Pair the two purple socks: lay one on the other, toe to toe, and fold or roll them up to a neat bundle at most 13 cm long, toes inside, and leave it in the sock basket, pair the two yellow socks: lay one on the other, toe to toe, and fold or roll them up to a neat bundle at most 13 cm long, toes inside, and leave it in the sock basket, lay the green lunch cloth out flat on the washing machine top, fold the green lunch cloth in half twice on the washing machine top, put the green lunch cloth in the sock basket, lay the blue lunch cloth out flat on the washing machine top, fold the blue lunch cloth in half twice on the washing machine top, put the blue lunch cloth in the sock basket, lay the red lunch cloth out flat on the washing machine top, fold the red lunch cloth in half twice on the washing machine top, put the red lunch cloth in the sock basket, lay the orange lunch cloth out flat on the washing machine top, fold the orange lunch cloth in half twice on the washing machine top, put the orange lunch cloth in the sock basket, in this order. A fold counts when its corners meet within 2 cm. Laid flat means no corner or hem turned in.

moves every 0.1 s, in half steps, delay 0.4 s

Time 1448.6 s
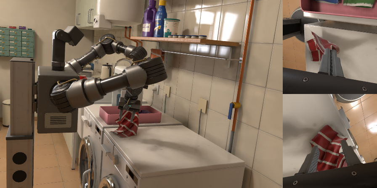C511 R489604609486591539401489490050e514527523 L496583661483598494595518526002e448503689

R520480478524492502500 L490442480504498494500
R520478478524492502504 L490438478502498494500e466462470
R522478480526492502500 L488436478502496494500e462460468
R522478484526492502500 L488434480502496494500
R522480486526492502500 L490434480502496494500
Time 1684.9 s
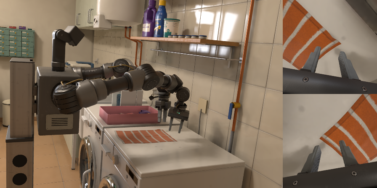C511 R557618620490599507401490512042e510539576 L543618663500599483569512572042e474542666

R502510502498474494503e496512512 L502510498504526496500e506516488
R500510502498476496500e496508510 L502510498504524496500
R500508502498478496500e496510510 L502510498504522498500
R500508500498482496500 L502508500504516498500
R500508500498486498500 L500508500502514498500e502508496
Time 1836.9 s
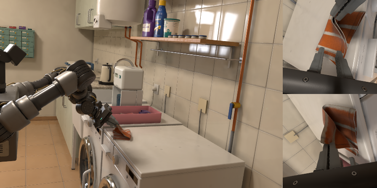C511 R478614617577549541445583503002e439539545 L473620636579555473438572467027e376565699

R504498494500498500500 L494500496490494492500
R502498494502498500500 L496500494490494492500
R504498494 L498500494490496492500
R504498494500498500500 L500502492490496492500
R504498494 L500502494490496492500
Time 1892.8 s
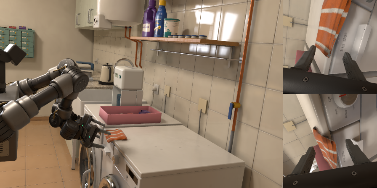C511 R466631601579535550466593488070e427548568 L456629630593535514466593488063e404545635

R522502508 L520502506500500498500
R520500508502500498500 L520500506500500496500
R518500506502500498500 L518500506e496512544
R516500506 L512500506e496516546
R512500504500500498500 L508498504502500498500e498514542
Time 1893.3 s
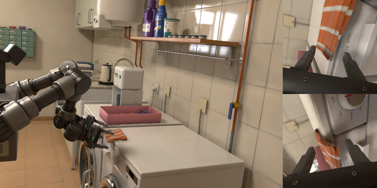C511 R472632602580532550469594489070e432550564 L461630632593532515469594489063e404548642

R504500502500500498495 L504500502502502498495
R500498500 L502500500
R500494500500500498489 L500496500500500498491
R498494500 L498494500
R498492498502500498495 L496494498500500500496
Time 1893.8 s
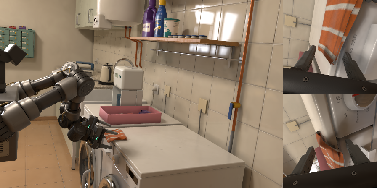C511 R475632604581531550470595490070e435551562 L464630633594530515471595490063e404551651

R496490498 L496494500
R496490498500500500494 L496494500500500498496
R496490498500500500500 L498494500
R498490498500500500495 L498494498500500500495
R496490498 L498492500500500500500
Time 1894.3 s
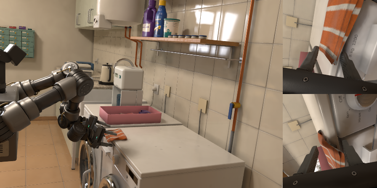C511 R475630604581529551472595491054e434550563 L464629633594530515471595490049e404550650

R496490500500500498494 L496492500500500500496
R496492500
R500494498500500500495 L498496500500500498496
R500494498
hold
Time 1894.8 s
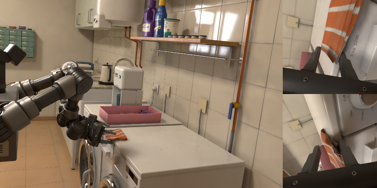C511 R474628603581529551472596490037e432548562 L463627633594529515472595490036e404549649

L500498500
hold
hold
L500500498
hold
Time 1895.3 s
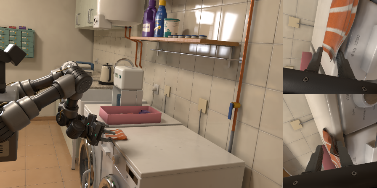C511 R474627603581529551472596490032e432547562 L463627633595528515473596490033e404549648

hold
R500500500500500500495 L500500500500500500495
hold
R500502498 L498502500
hold
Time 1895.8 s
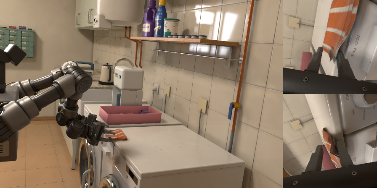C511 R474627603581529551472596490032e432547562 L463627633595528515473596490033e404549647

R498500500500500500496 L500500500500500500496
R498500500 L500500500
R498504500500500500495 L498504500500500500495
R498506498 L496506500
R498506498500500500496 L498506500500500500494
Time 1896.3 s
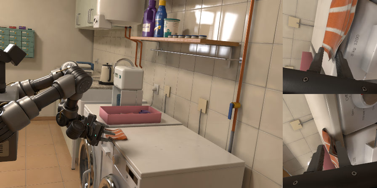C511 R474627603581529551472595490023e432547562 L462627633595528515473596490024e404549647

R498504498 L498504500500500500496e504500484
R498504498500500500496 L498504500500500500497e504496478
L498502500
R500504498500500498497 L498504500
hold
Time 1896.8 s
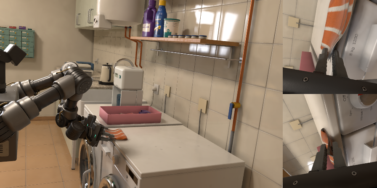C511 R473628603581529551472595490014e432548563 L462628633595529515473596490013e405550645

R498504500500500500503 L498504500500500500497
hold
L500502498502500500503
R500500500
hold
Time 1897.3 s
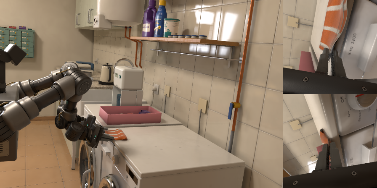C511 R473629602581529551472596490005e431550565 L462629633595528515473596490005e406550642

hold
R500500500500500500497 L498500500500500500497
hold
hold
R500500500500500500507
R500500500500500500490
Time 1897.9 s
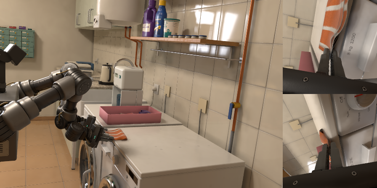C511 R473629602581529551472596490006e431550565 L462629633595528515473596491006e406551641

hold
L500500500
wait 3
L500498500498500502500
R500496500500500502500 L500496502
R500494500498500504500 L502494502498500504500
R502490500498500506500 L502492500498500506500
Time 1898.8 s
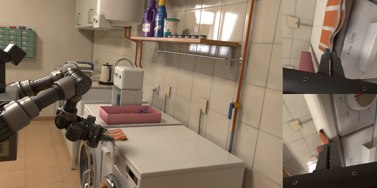C511 R473629602581529551472596490004e431550565 L461629633595528515473596491004e406551641

R504488500498500508500 L502488500498500508500e472482558
R504486500498500510500 L502486500498500510500e471488568
R504486502496498510500 L504484500496500510500e469492572
R504482502496498510500e531478430 L504482502496500510500e469494568
R506482502496500512500e533486430 L504482502496502512500
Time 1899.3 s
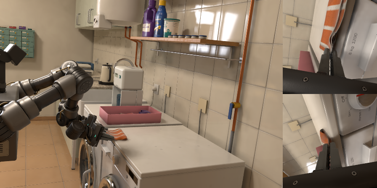C511 R474628602580532550469594490004e435546558 L462628633593532515469594489004e402548651

R506482502496500512500e531490434 L506482500496502512500
R506484502496500512500e524490442 L506482500496500512500
R506484502496500510500 L506484502496500512500
R506484500496500510500 L506484502496500510500
R506482502496498512500 L506484504496500512500
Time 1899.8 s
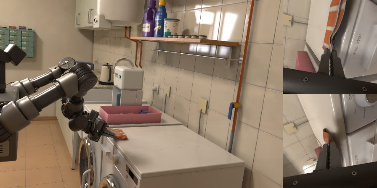C511 R475624603577540549461591487004e441542545 L463624634590541514461591486004e396546664

R510482502496498514500 L508482504494500512500
R512480504496500514500 L510480502494500514500
R510482504494500514500 L512480504494500514500
R510480506494500516500 L512480504494500516500
R512480504494500516500 L512480506494500516500
